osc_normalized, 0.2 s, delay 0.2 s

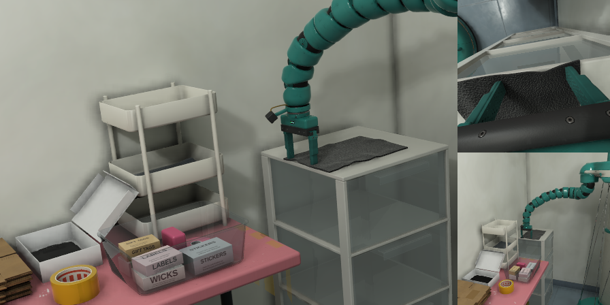R 533 -589 118, 0 0 -100, 75 -66 0, 91. Camera 213 1314 679, 26 -93 -26, -97 -24 -10

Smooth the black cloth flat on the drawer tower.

[-0.010, 0.006, 0.121, 0.010, 0.008, 0.015, -0.65]
